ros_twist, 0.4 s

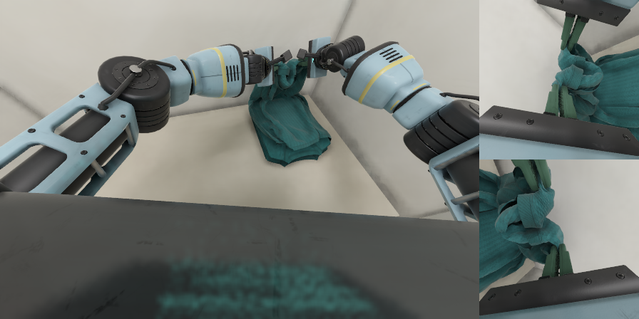R 811 -194 1051, 82 27 -50, 47 17 87, 4. L 773 -87 1049, 82 -44 -36, -47 -17 -87, 5. Base. Camera 141 4 1374, 53 4 -85, 7 -100 0

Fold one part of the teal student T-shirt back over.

right_twist: {linear: {x: -0.065, y: -0.025, z: -0.051}, angular: {x: -0.14, y: 0.40, z: 0.01}}
right_gripper: {position: 0.000}
left_twist: {linear: {x: -0.067, y: -0.022, z: -0.052}, angular: {x: -0.14, y: 0.43, z: 0.01}}
left_gripper: {position: 0.000}
cmd_vel: {linear: {x: 0.000, y: 0.000}, angular: {z: 0.000}}
